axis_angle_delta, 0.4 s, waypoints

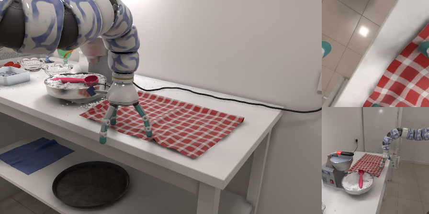R 466 -364 18, -6 1 -100, 100 1 -6, 141, tips 0 -77 146, 67 39 146, -70 41 146. Camera -137 -893 406, 78 51 -36, 56 -83 3

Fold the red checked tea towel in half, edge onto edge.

position: -0.1 0.0 0.6; rotation: 0.81 0.59 0.04 0.2; gripper: 13.8; thumb: 0.0 0.0 0.0; index: 0.0 -0.1 0.0; middle: 0.4 -0.2 0.1
